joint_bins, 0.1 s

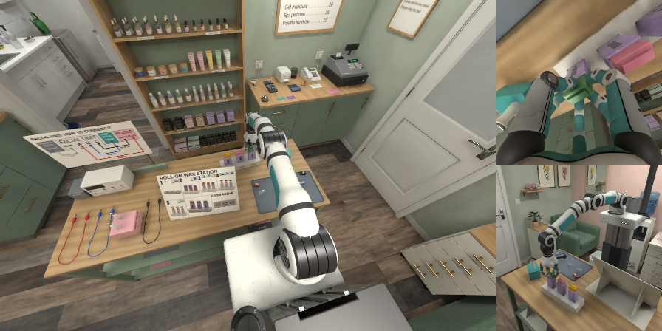R joints 4 79 39 0 64 -8, 782 -51 151, -3 0 -100, 100 6 -3, 23, tips 0 -20 145, 27 -9 147, 11 15 146, -11 16 145, -28 -9 148. Torso joints 925. Base. Head -14 53. Camera 17 168 1003, 58 -15 -80, -25 -97 0

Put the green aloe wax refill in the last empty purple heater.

128 128 128 128 128 128 12 128 128 128 128 128 128 128 128 128 128 128 128 128 128 128 128 128 128 128 128 128
